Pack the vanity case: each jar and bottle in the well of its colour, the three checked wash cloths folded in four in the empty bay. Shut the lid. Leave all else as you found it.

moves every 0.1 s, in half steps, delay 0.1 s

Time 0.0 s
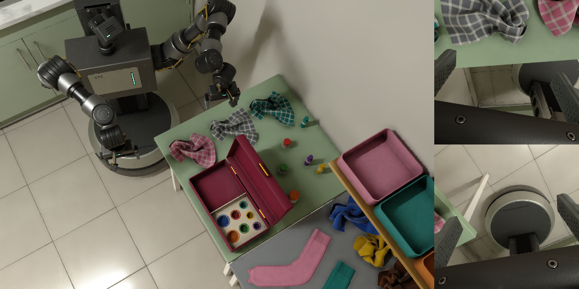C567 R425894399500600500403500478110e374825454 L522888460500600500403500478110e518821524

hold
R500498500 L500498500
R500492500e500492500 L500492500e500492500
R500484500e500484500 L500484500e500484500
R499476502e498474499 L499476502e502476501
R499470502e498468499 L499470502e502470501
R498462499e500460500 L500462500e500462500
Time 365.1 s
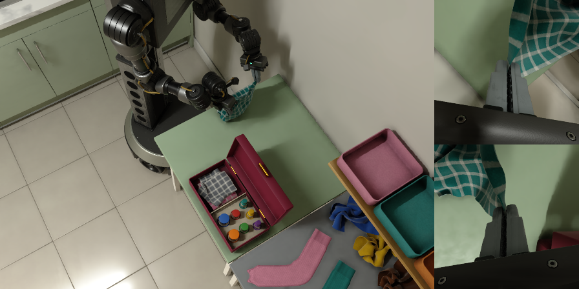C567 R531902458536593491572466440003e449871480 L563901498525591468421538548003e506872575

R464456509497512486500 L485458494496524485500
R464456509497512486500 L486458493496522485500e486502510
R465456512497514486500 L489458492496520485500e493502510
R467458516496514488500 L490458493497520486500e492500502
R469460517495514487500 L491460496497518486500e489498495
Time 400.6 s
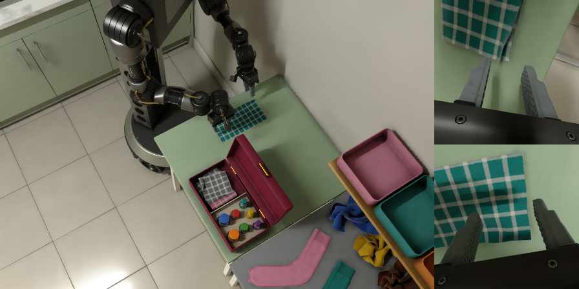C567 R524929455507600498416505446060e444872467 L557927497519593470452536580036e512872582

R502504501499500502500
R506510502
R515522503498500503500
R519530504495500504500
R517532504495500504500
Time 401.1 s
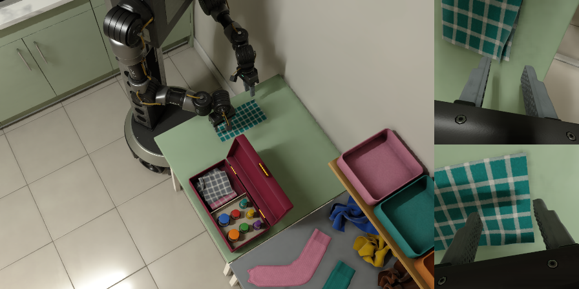C567 R526932455506600497416503446060e446872465 L557927497519593470452536580036e512872582

R512528504496500502500e521496473
R503524499
R496518495
R485512487
R476506478
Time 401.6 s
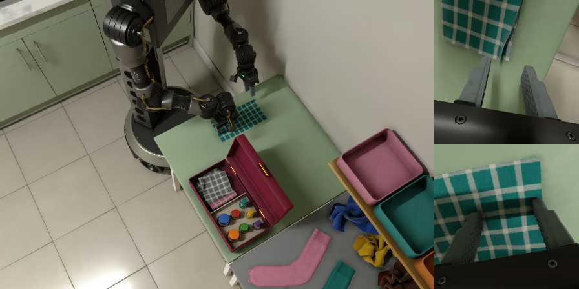C567 R528939455504600494416500446060e450872459 L557927497519593470452536580036e512872582

R466504472498500499500
R461504468
R459504464
R457504463
R457504463
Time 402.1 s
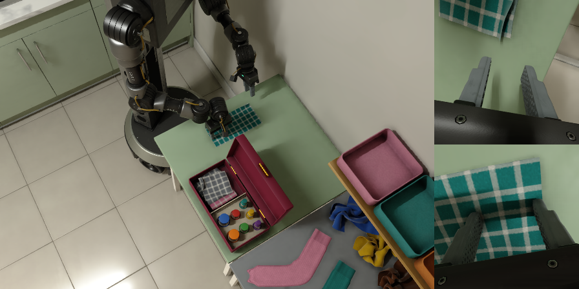C567 R520939448504600493416500446059e442872458 L557927497519593470452536580036e512872582

R459504464498500499500
R462504464
R461504461
R461504461
R460504463498500499500
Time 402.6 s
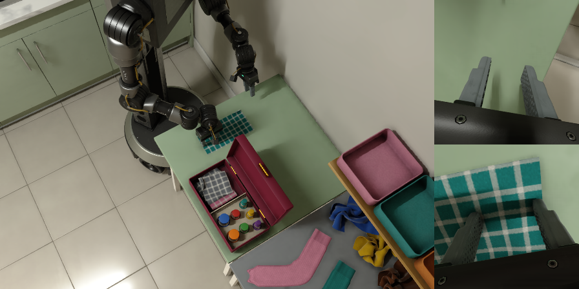C567 R510939439505600493416500446059e434872459 L557927497519593470452536580036e512872582

R462504464
R461504461
R461504461
R463504462498500499500
R465504463e477496494
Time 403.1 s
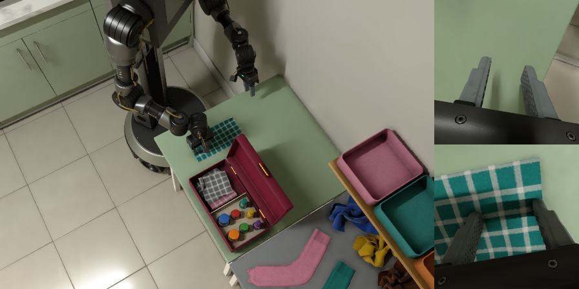C567 R501939430505600492416500446059e428872460 L557927497519593470452536580036e512872582

R461504461e480496494
R461504461e484498499
R463504462498500499500e484498501
R463504462e484498501
R462504464e486498500
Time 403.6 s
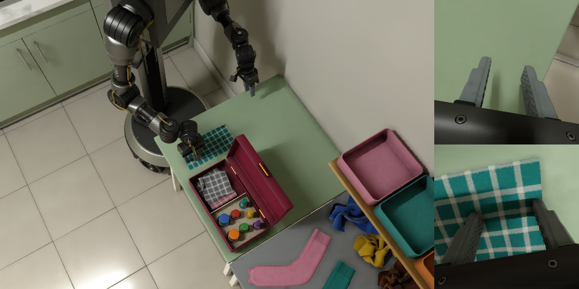C567 R492939420506599491416500446059e424871460 L557927497519593470452536580036e512872582

R462504464
R465504466
R473504472
R483504483498500499500
R491504492
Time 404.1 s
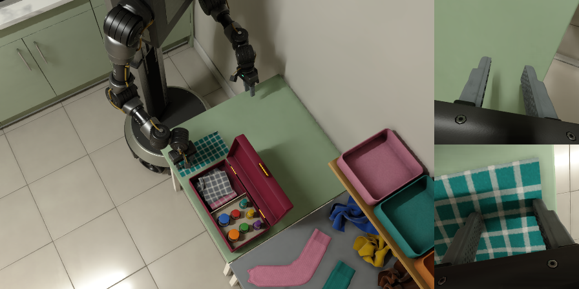C567 R483939412506599490416500446059e422871461 L557927497519593470452536580036e512872582

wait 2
R498504499
hold
R498502499
R498498499499500497500
R501488498498500496500
R502478497495500497500
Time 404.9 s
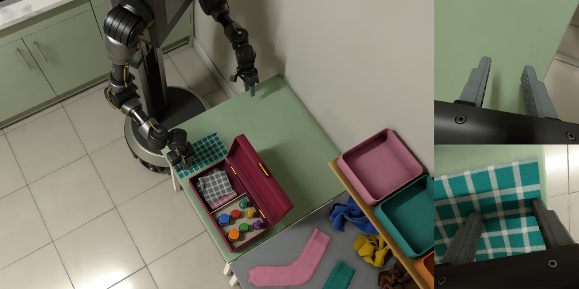C567 R482939411506599489416500446059e421871461 L557927497519593470452536580036e512872582

R510468492493502495495
R517460485493504495500
R526454477493506495489
R532452468492508497500
R538454463494508498493
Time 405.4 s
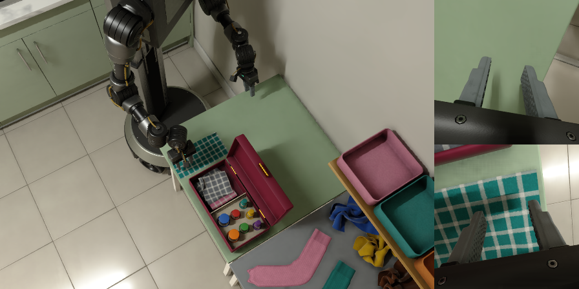C567 R485930408510598484414501448049e424871464 L557927497519593470452536580036e512872582

R540460460497508498500
R541474458502508501494
R542488456507510505500
R545494453510510507492
R544498455513508506500
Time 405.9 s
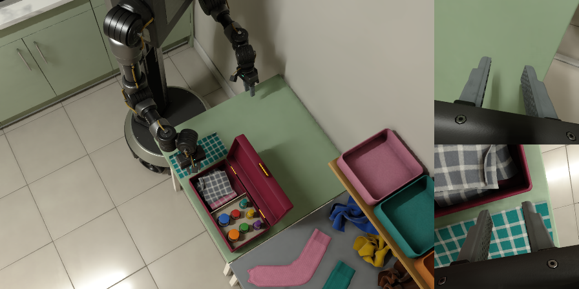C567 R495922397509598483411500455036e440872459 L557927497519593470452536580036e512872582

R536498462511508505500
R525498474508506503500
R515498486503502502500
hold
hold
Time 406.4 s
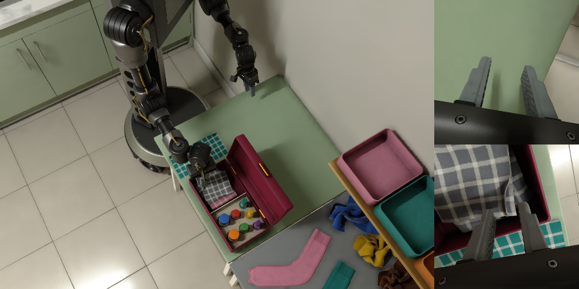C567 R504922389504599490408500460028e453870449 L557927497519593470452536580036e512872582

hold
hold
R500504500
R500508500
R499512502
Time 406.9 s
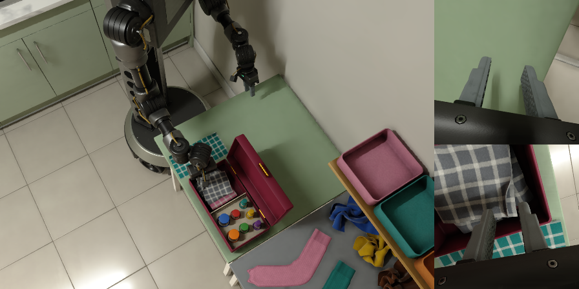C567 R504922389504599490408500460028e452870449 L557927497519593470452536580036e512872582

R499516502
R499524502
R501528503
R501530503
R501530503
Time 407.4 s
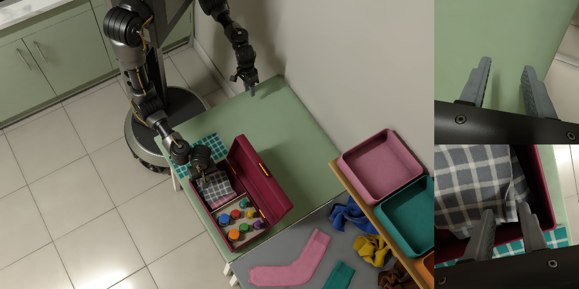C567 R504928389504599490408500460028e449870447 L557927497519593470452536580036e512872582

R499526502
R499520502
R501514503
R502508501
R500504500
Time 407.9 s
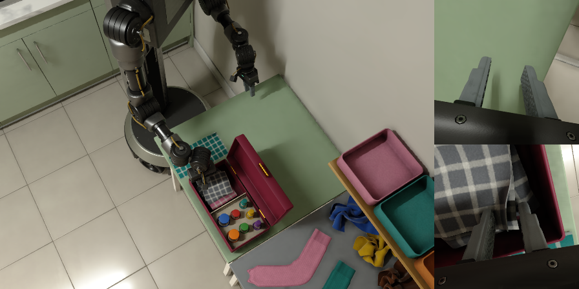C567 R504933390504599490408500460028e446869444 L557927497519593470452536580036e512872582

hold
R500500500
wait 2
R500500500500502500472
hold
R500500500500500500500
hold
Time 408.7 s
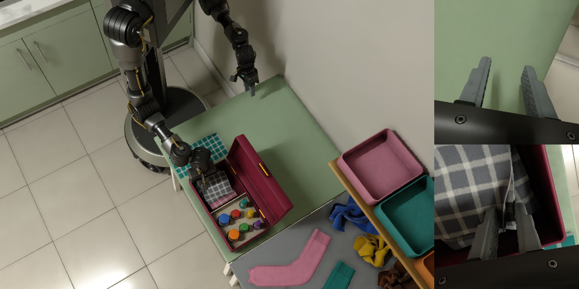C567 R504934390504599490408500461013e446869444 L557927497519593470452536580036e512872582

hold
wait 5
R500498500
R500494500
R500488500
R500482500
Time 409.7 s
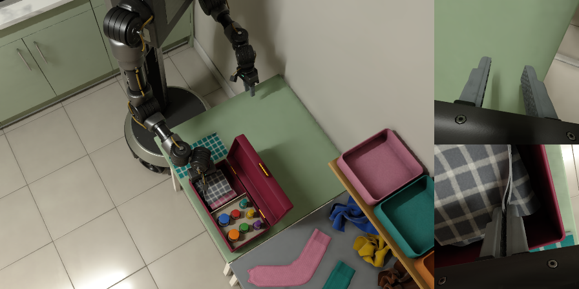C567 R504933390504599490408500460003e446869444 L557927497519593470452536580036e512872582

R502476501
R502472501
R502472501
R500472500
R499476502
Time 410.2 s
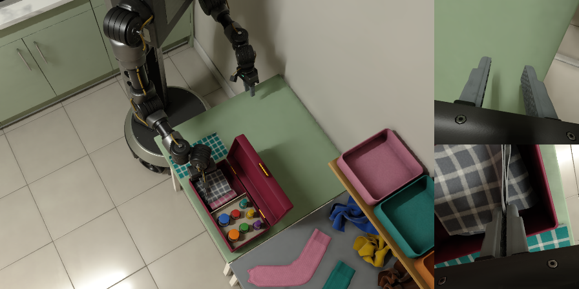C567 R504927390504599490408500460003e449870447 L557927497519593470452536580036e512872582

R499480502
R500486500
R500490500
hold
hold
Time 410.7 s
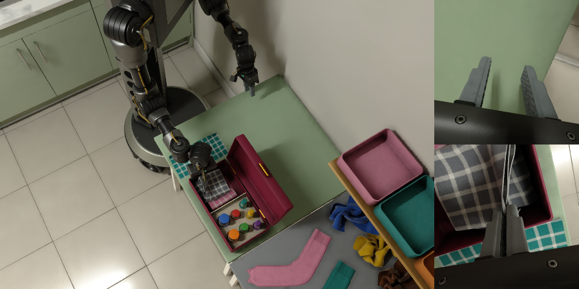C567 R504923390504599490408500460003e452870450 L557927497519593470452536580036e512872582

hold
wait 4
Re493502510
Re490504515
R500500500
Re489502509
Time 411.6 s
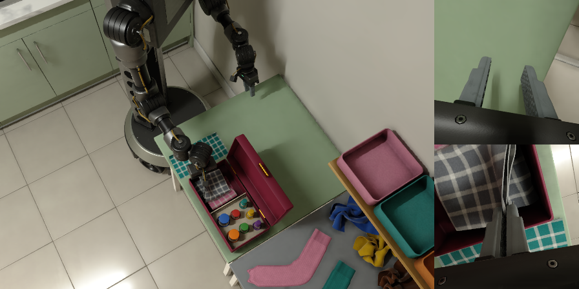C567 R504922390504599491408500461003e451870451 L557927497519593470452536580036e512872582

hold
hold
hold
hold
hold
hold
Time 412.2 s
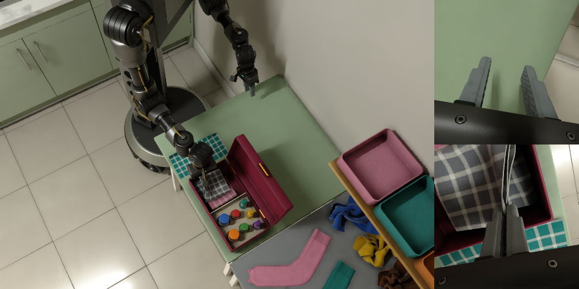C567 R504922390504599490408500460003e450871452 L557927497519593470452536580036e512872582

Re504498491
hold
Re512498486
Re516496484
hold
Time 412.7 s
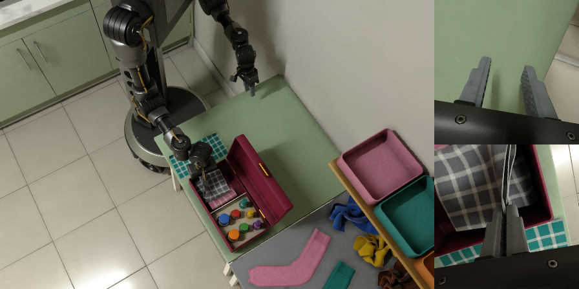C567 R504922390504599490408500461003e451870451 L557927497519593470452536580036e512872582

R499498502500496500500
R500494500500492500500
R500490500497488501500e496502495
R501486498494484501500e485500490
R500482500492478502500e476506493 Le492504497
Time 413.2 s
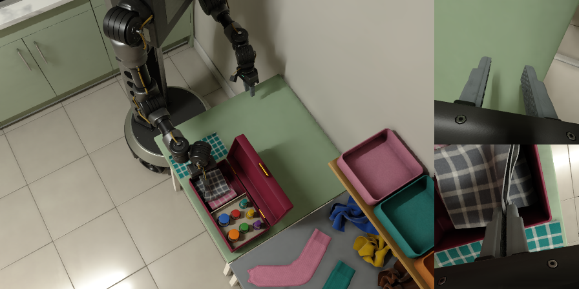C567 R504921390504599489411499455003e452869449 L557927497519593470452536580036e512871582

R501480498490472500500e473506493
R500478500491468499500e470508494
R501476498491468499500e469506496
R503478499493470500500e470508498
R504476501492468497500e471508499
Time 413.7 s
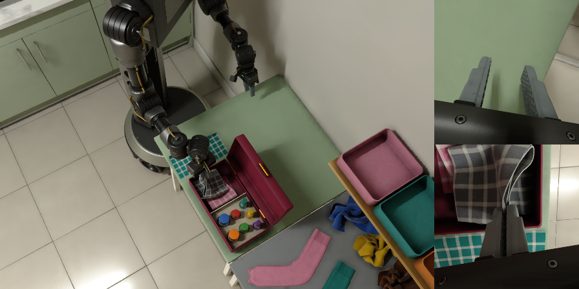C567 R504917389508598481423493436003e447870450 L557927497519593470452536580036e511871582

R503476502492468497500e474508502
R502476501492468497500e478508504
R502476501493468495500e483510510
R503476499493468495500e489510516
R504476501493468495500e497510522
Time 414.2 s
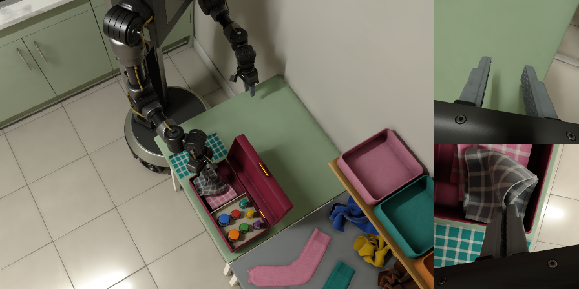C567 R505910389516595474446487417003e444871454 L557927497519593470452536580036e511871582

R504476501493468495500e501510523
R502472501492468497500e502508521
R502470501492468497500e500508514
R502466504488466499500e493506500
R501460506483462500500e487500494
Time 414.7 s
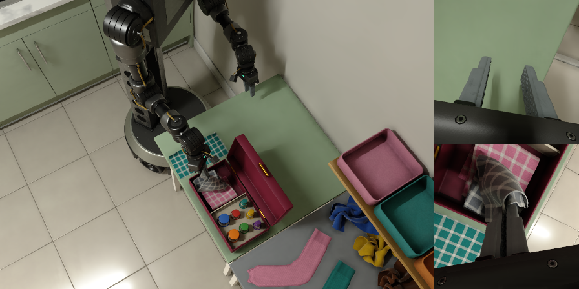C567 R507904389525593473467482407003e447872463 L557927497519593470452536580036e511872582

R501460506483464503500e483500493
R503462499484470506500
R504462501483470503500
R507462500484470501500
R508462503484470501500
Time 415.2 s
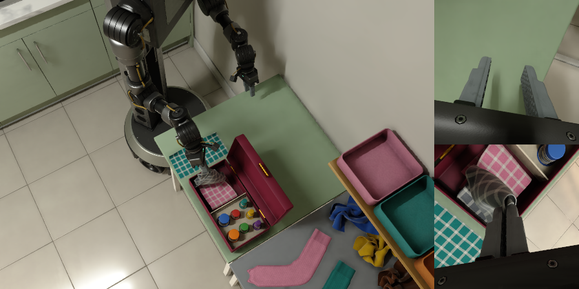C567 R507894390532589468497468405003e444872462 L557927497519593470452536580036e511872582

R506462502483472500500
R506462502483472500500
R506460502482472497500
R507460500482472497500
R508464503485474497500e552492531
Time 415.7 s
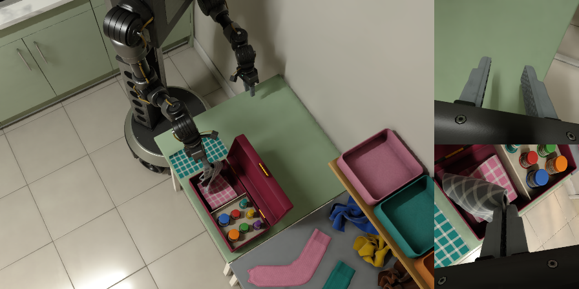C567 R509884390541584465520454414003e450872468 L557927497519593470452536580036e511872582

R506470502487478498500e539492517
R503478502491482499500e531492512
R501486498494488498500e517496504
R501490498496494499500e506498499
Re501500498
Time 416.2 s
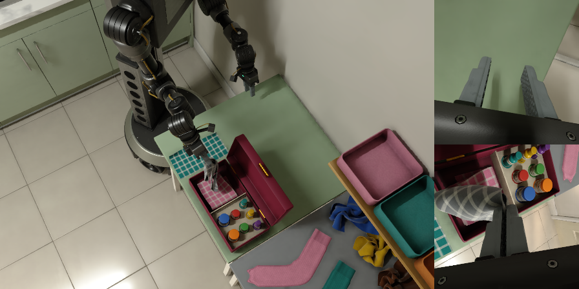C567 R510878390548580464532446422003e460870473 L557927497519593470452536580036e511872582

hold
hold
hold
hold
hold
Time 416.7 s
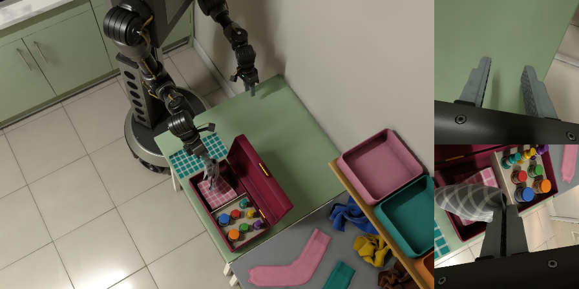C567 R510877390548580464533446423003e460870473 L557927497519593470452536580036e511872582

hold
hold
hold
hold
hold
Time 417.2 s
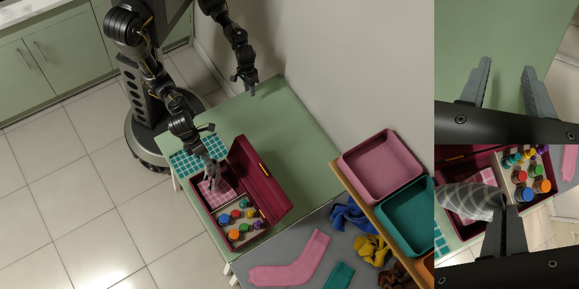C567 R510877390548580464533446423003e460870473 L557927497519593470452536580036e511872582

hold
hold
hold
hold
hold
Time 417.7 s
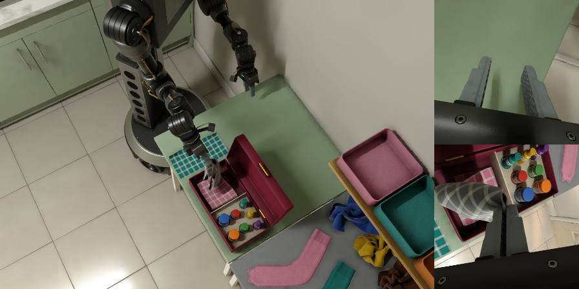C567 R510877390548580464533446423003e460870473 L557927497519593470452536580036e511872582

hold
hold
hold
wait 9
R499494504498498499500
R502486508497496498500
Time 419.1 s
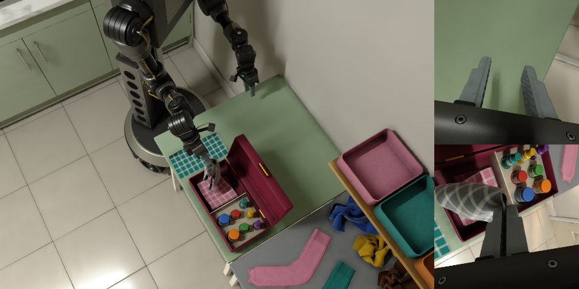C567 R510877390548580464533446423003e460870473 L557927497519593470452536580036e511872582

R503472514494494498500e492502502
R505462521491492496500e476506493
R507456532489490495500e464508492 L502500501500498500500
R512454542490488493500e472504502 L502498501
R515460552493488495500e474502513 L506498502502496501500
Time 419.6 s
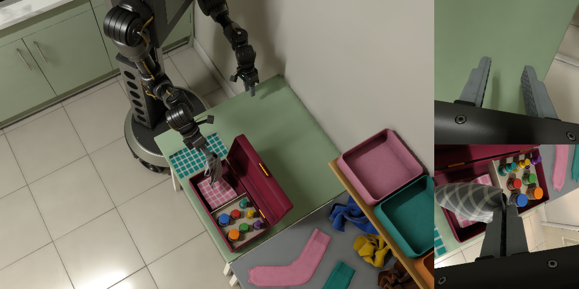C567 R511870395552576462535440428003e456871473 L558927497519593470451536580036e511872582

R521470561496490495500 L509498504502492501503
R523484569498492496500 L513498506503490502500
R525492573499494497500 L513496509503490502500
R525496576502496497500 L514496507503488502500
R527498577504496498500e462502513 L514496507503488502503
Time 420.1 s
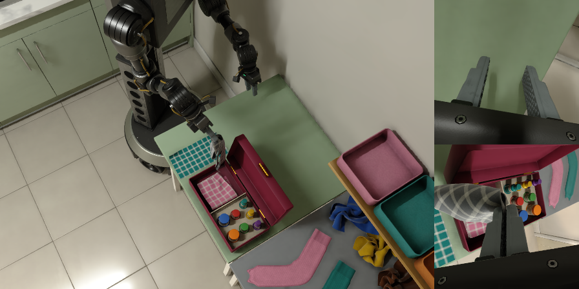C567 R515864409557573463539436433003e447872479 L560927498519594472446534577039e512872581

R531500578504494498500e471502507 L514496507503488502500
R535504573503494499500e491500513 L514496507503488502500
R541506570504494498500e509498508 L517496507503486502500
R548508565506494499500e509502480 L518496510502484504505
R555512560507494500500e521504466 L519496511502484504500
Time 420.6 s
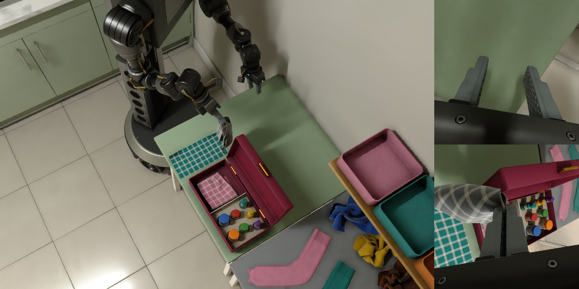C567 R524864429559573467540437433003e442872482 L564926500520595478437530571042e513871579

R560514554507496500500e534500468 L519494508503484502500
R562516551506496502500 L520494509505484503500
R565516550506494502500 L521496512505482503505
R566518548508494503500 L521498512504484505500
R566518548508494503500 L521496512502484504500
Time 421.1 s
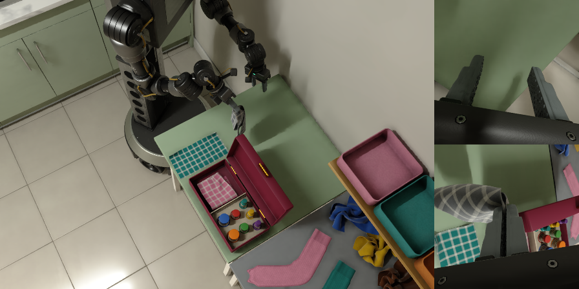C567 R539867443560575472543441432003e450872472 L569925503520597484426526562052e515871577

R566520546506496502500 L519494511502484504500
R565524543506496502500 L518494510504484505504
R566528538508494503500 L517494507504484505500
R567530537509494504500 L516496509502484504500
R565530536508494503500 L518496510503486502500
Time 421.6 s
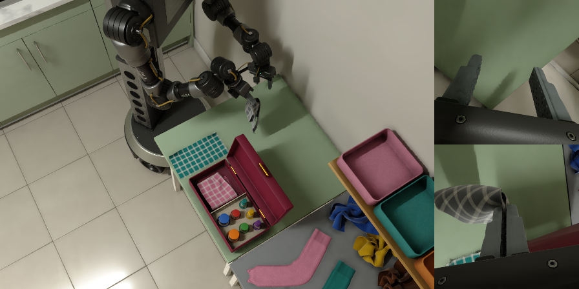C567 R555873454559578479547446431003e463869459 L574923506518598489416521551056e517870573

R561528535505496503500 L518496510503486502504
R551524528505496503500 L514496507502488504500
R541520521505496503500 L508498506501490503500
R529514515 L507496505502494501500
R518508510 L505498503502496501500
